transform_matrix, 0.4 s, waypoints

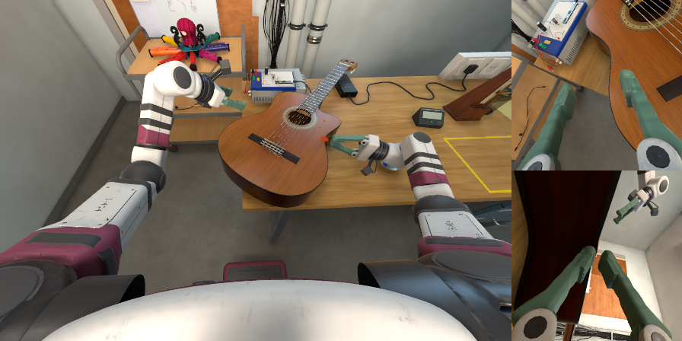R 508 -294 96, 35 94 0, 0 0 100, 7. L 622 45 192, 54 -57 -62, -79 -59 -16, 60. Camera 120 -3 539, 53 -2 -84, -5 -100 0
right matrix: -0.937 0.000 0.349 0.508 0.349 -0.002 0.937 -0.294 0.001 1.000 0.002 0.096; gripper: 0.007
left matrix: 0.278 -0.794 0.541 0.622 -0.579 -0.587 -0.565 0.045 0.766 -0.156 -0.623 0.192; gripper: 0.060

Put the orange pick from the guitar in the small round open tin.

right matrix: -0.935 0.000 0.354 0.510 0.354 -0.004 0.935 -0.285 0.002 1.000 0.004 0.094; gripper: 0.009
left matrix: 0.280 -0.798 0.534 0.622 -0.573 -0.585 -0.575 0.045 0.771 -0.145 -0.621 0.193
